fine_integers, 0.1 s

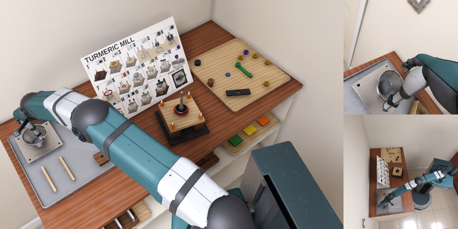R 521 -610 100, 0 0 -100, 58 -81 0, 96, tips 15 -12 123, 21 105 124, 4 98 126. Base. Camera 205 178 1029, -16 -60 -78, -96 28 -1
52095,-61020,10022,29875,9623,63,9600,1546,-1224,12303,2094,10549,12410,416,9838,12600,0,0,0

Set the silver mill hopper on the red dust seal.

52091,-61018,10022,29876,9600,34,9600,1554,-1169,12357,2020,10584,12432,416,10638,12500,-1,-1,1
